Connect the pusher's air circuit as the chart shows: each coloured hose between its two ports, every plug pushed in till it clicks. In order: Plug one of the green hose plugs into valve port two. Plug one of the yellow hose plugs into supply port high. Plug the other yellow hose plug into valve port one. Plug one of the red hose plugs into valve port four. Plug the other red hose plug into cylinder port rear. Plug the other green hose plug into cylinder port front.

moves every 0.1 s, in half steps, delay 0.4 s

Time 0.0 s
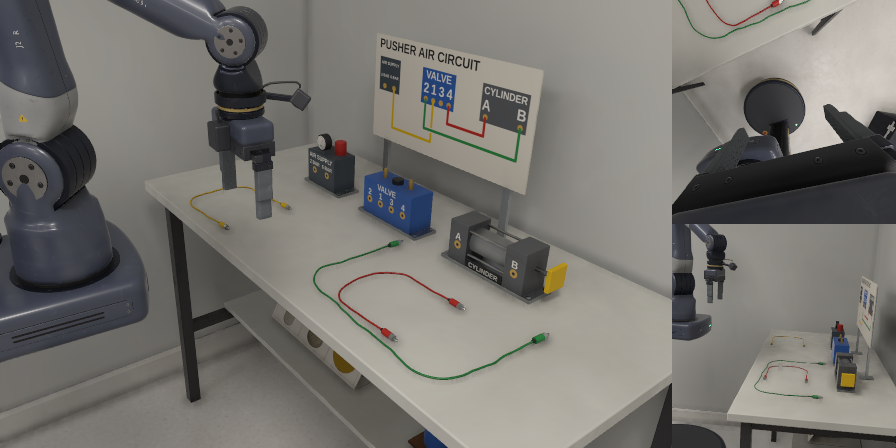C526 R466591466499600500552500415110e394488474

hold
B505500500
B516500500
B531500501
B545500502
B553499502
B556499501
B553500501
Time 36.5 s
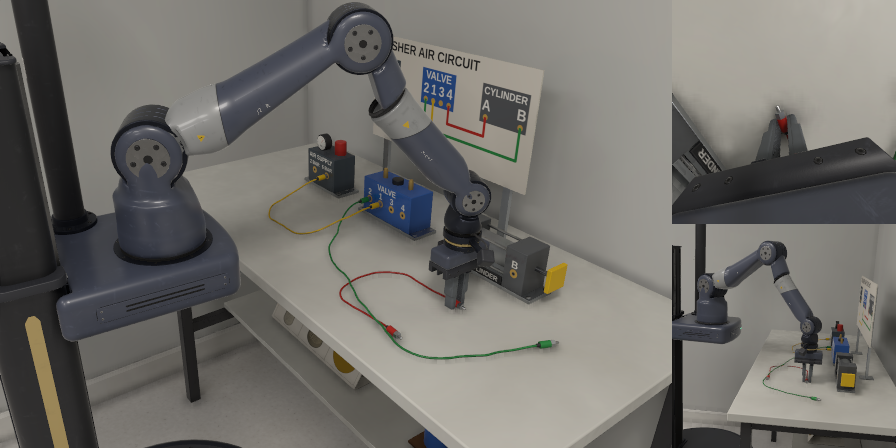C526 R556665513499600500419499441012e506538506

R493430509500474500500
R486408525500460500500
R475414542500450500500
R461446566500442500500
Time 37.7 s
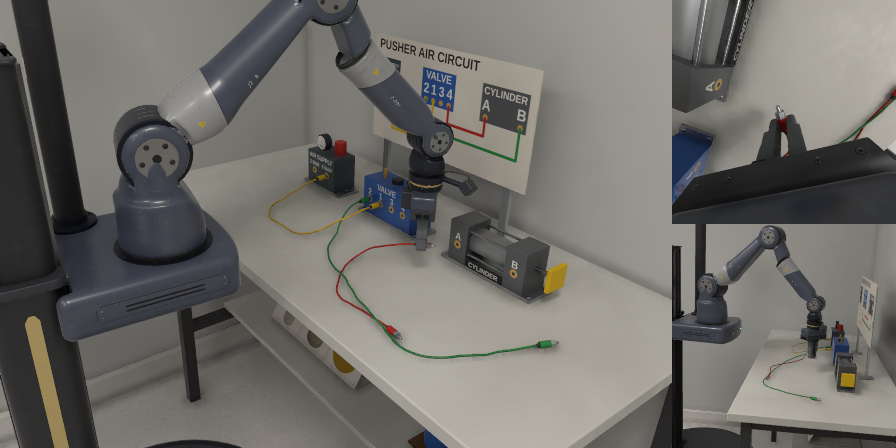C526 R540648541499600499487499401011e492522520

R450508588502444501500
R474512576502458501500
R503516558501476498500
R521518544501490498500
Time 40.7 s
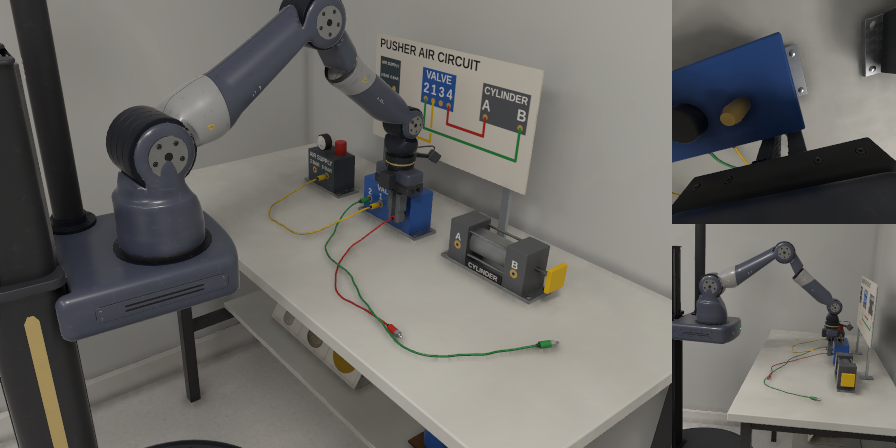C526 R533655585498600499559500419011e488537547

hold
hold
R495498494500500500513
hold
hold
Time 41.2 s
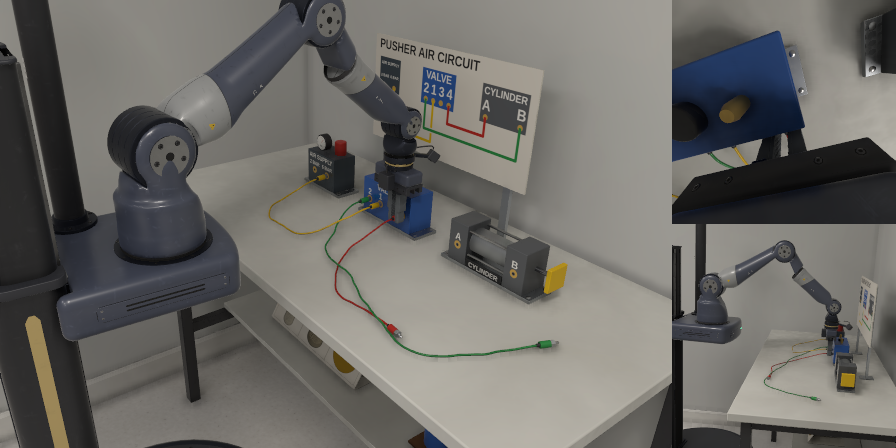C526 R533655585500600500559500419011e487536547

hold
hold
hold
R486472489
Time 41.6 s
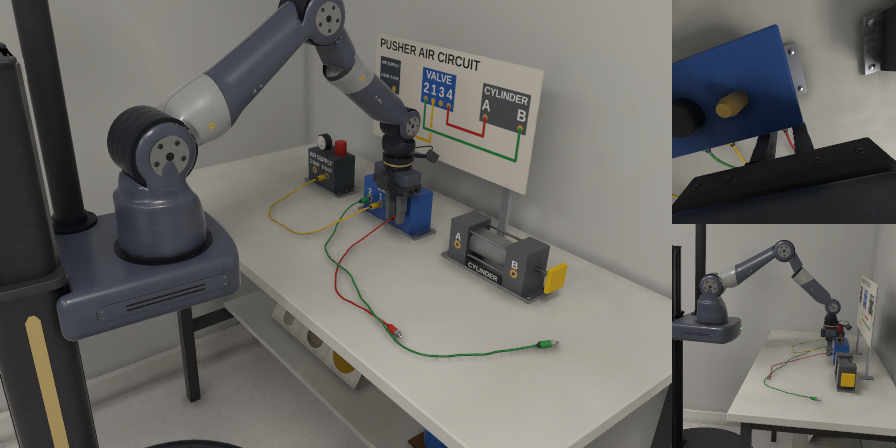C526 R533655585500600500559500419024e487535546

R474448472500504500500
R477454442500522500500
R485476412499540502500
R491494397499550502500
R495504395500552500503
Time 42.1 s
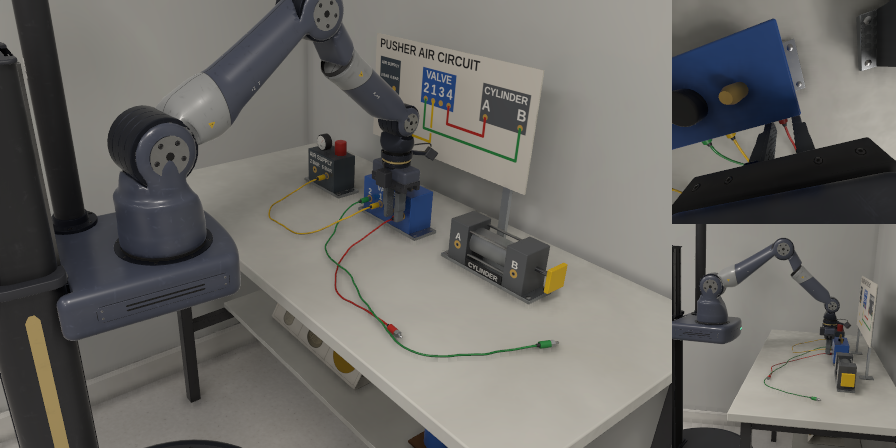C526 R531651583500600500559500419024e486533546

R497508394500554500500
R497508394500554500500
R496508391500556500500
R497506394500556500500
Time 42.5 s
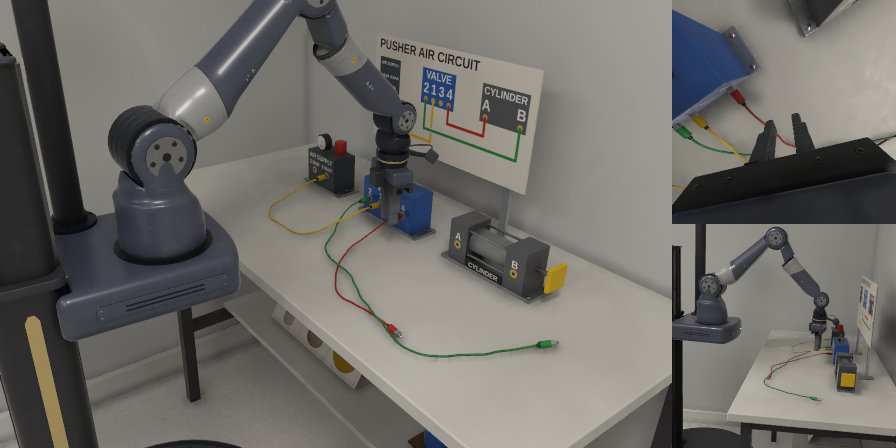C526 R528647565499600500532500405024e484522536

R497506394499554502500
R497508394497554500500
R497508394498554499503
R497508394500554500500
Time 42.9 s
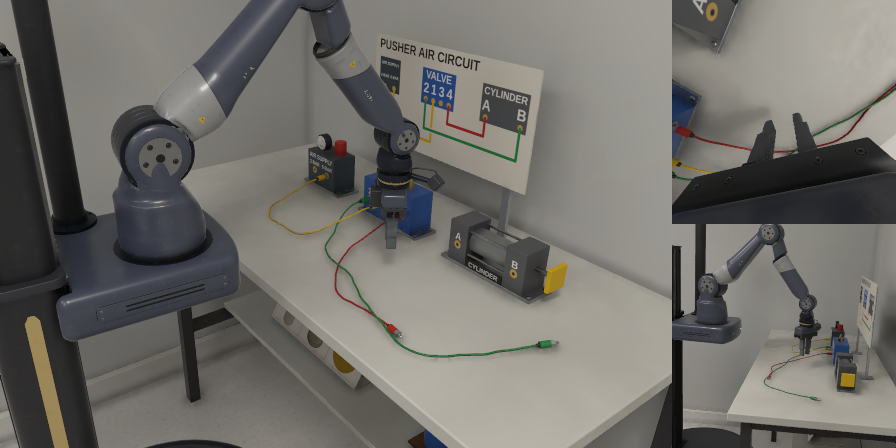C526 R527649542499600500491500400027e486518525

R497506394500554500500
R497508394497554500500
R497506399497552500500
R496506411500546500500
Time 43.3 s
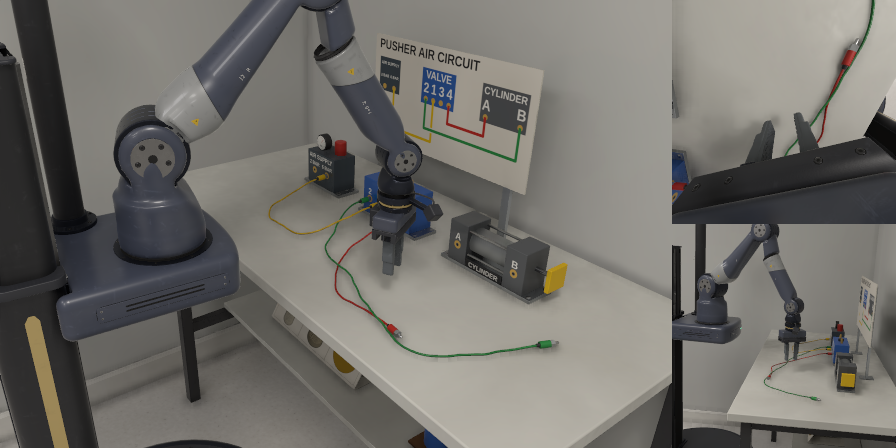C526 R526651519499600500452500412030e489516512

R497504435500534500500
R499502459498522499500
R499500482
R498500493
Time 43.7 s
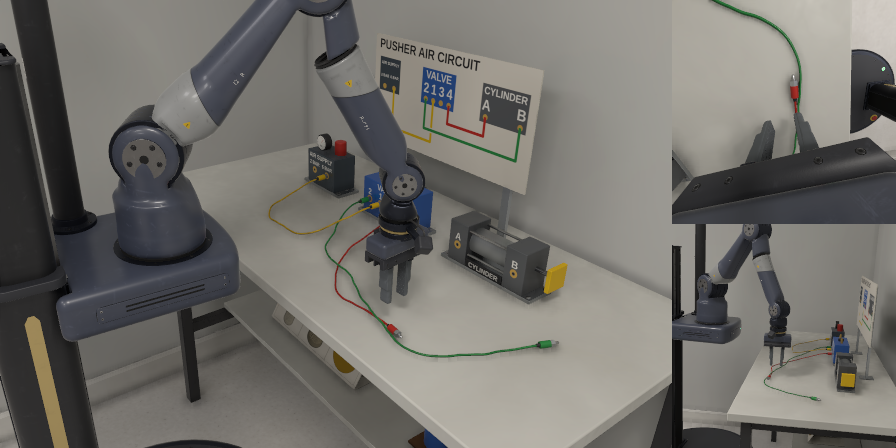C526 R525652497499600500422499438030e491516498

R498500499500500500500
hold
hold
hold
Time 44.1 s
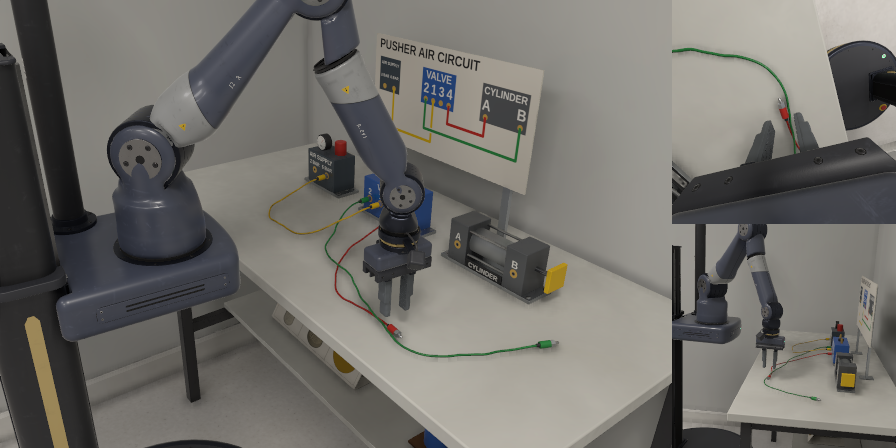C526 R525653490500600500414500449030e491516491

hold
R499516502500502500488
R499532504500504500500
R499536504500504500500
R500530503
R499526502
R497524500
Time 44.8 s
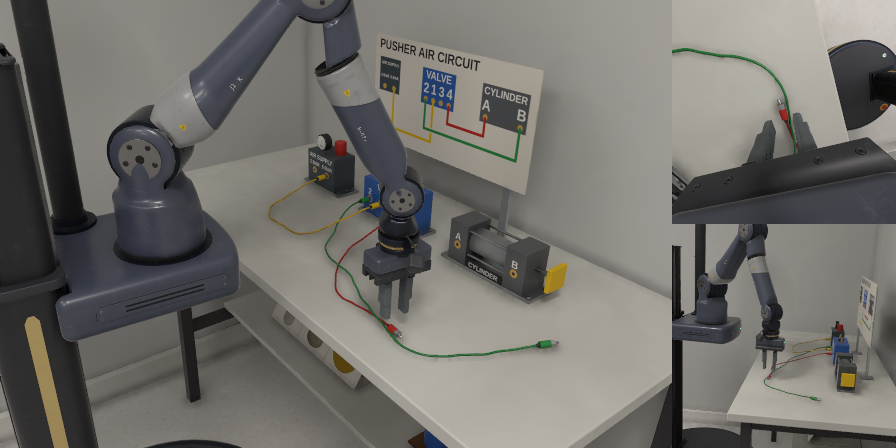C526 R524655490499600500413499450023e492517491

R498516499
R500510500
hold
hold
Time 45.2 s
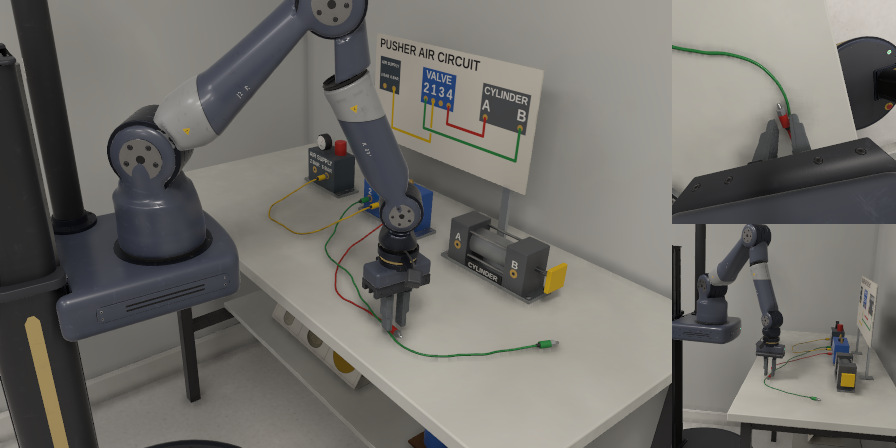C526 R524662490499600500413499452018e497522492

hold
hold
hold
hold
